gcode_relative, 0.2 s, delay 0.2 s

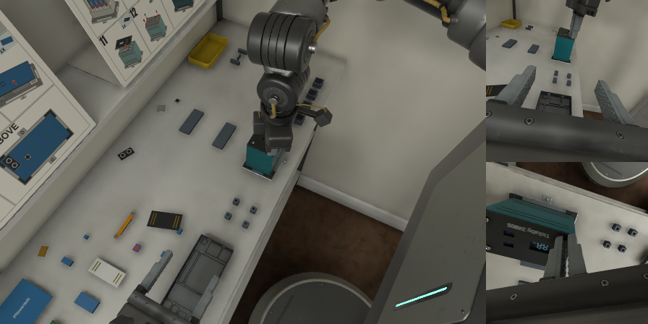R 401 -174 966, 1 -2 -100, -60 80 -2, 5. L 381 135 983, 12 -98 -14, -99 -12 0, 84. Base. Camera 239 205 1585, 27 -43 -86, -83 -56 2

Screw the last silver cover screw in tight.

T1 G91 G1 X0.0 Y0.0 Z0.0 A0.0 B0.0 C0.0 S20.3
